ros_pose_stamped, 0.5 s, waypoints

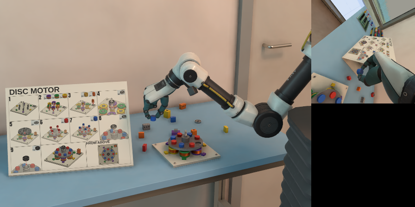R 567 -271 171, 11 -34 -94, 97 25 2, 6, tips 16 33 124, 16 62 125, 6 45 63, -10 43 56, -22 42 51. Base. Camera 614 1249 781, -3 -94 -35, -100 4 -1
pose: {position: {x: 0.5671, y: -0.2711, z: 0.1710}, orientation: {x: 0.602, y: 0.778, z: -0.101, w: 0.149}}
gripper: {position: 0.0060}
thumb: {thumb_x: 0.0157, thumb_y: 0.0326, thumb_z: 0.1238}
index: {index_x: 0.0161, index_y: 0.0623, index_z: 0.1245}
middle: {middle_x: 0.0064, middle_y: 0.0449, middle_z: 0.0630}
ring: {ring_x: -0.0102, ring_y: 0.0434, ring_z: 0.0555}
little: {little_x: -0.0220, little_y: 0.0419, little_z: 0.0508}
base: {forward: 0.0000, left: 0.0000, turn_left: 0.000}

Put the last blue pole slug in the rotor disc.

pose: {position: {x: 0.5659, y: -0.2708, z: 0.1721}, orientation: {x: 0.602, y: 0.778, z: -0.102, w: 0.149}}
gripper: {position: 0.0006}
thumb: {thumb_x: 0.0171, thumb_y: 0.0434, thumb_z: 0.1207}
index: {index_x: 0.0169, index_y: 0.0528, index_z: 0.1217}
middle: {middle_x: 0.0064, middle_y: 0.0450, middle_z: 0.0630}
ring: {ring_x: -0.0103, ring_y: 0.0437, ring_z: 0.0553}
little: {little_x: -0.0216, little_y: 0.0420, little_z: 0.0510}
base: {forward: -0.1170, left: -0.0042, turn_left: -0.040}
